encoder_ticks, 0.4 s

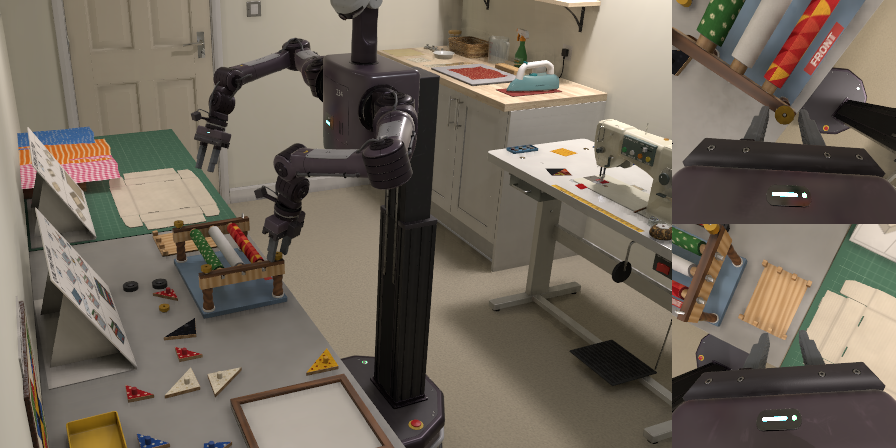R joints 72 100 -79 122 -57 1 -97, 417 -375 213, 37 21 -91, 50 -87 0, 42. L joints 84 62 -102 129 -63 -14 -88, 367 159 144, 13 -22 -97, -87 -50 0, 42. Torso joints 799. Base. Camera 934 1789 997, -37 -83 -41, -91 40 1
2862,3181,1143,3441,1401,2062,944,42,3002,2759,888,3520,1332,1886,1049,42,799,0,0,2048

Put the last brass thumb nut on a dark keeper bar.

2862,3181,1143,3441,1401,2063,944,42,3018,2757,902,3522,1312,1906,1062,42,799,0,0,2048
